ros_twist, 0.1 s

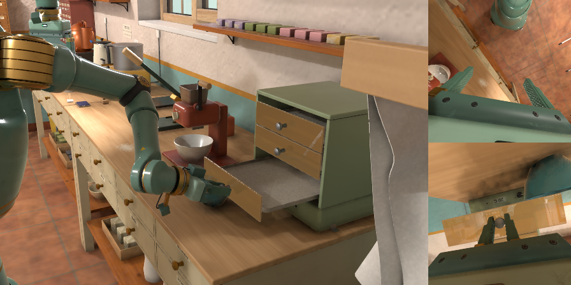R 245 -612 965, 67 -64 -37, 69 72 1, 21. L 411 -39 1231, 0 0 -100, 0 100 0, 110. Camera -713 -860 1449, 90 26 -34, 28 -96 1

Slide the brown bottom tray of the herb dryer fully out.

right_twist: {linear: {x: -0.016, y: 0.018, z: 0.000}, angular: {x: 0.00, y: 0.00, z: 0.00}}
right_gripper: {position: 0.000}
left_twist: {linear: {x: 0.000, y: 0.000, z: 0.000}, angular: {x: 0.00, y: 0.00, z: 0.00}}
left_gripper: {position: 0.110}
